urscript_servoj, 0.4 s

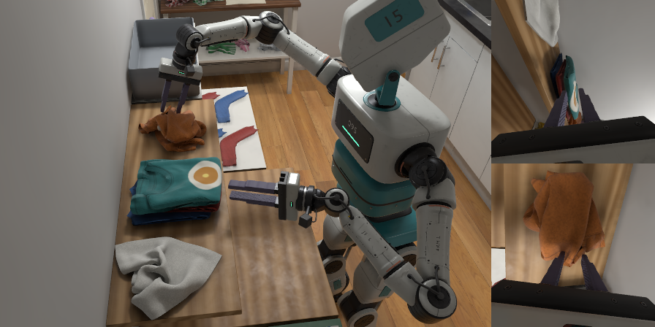R joints 127 42 -118 69 -74 83 -58, 609 -356 1165, 31 -5 -95, 94 -16 31, 40. L joints 52 58 -52 137 13 -45 153, 528 94 1189, 85 -52 -6, 7 -1 100, 28. Torso joints 399. Base. Camera 758 889 2006, -23 -71 -66, -95 31 0
servoj([2.2110, 0.7378, -2.0568, 1.2039, -1.2974, 1.4422, -1.0176]) # right
rq_move(174) # right
servoj([0.9031, 1.0056, -0.9076, 2.3962, 0.2337, -0.7792, 2.6641]) # left
rq_move(198) # left
set_torso([0.399])
set_base([0.000, 0.000, 0.0000])

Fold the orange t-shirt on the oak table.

rq_move(214) # right
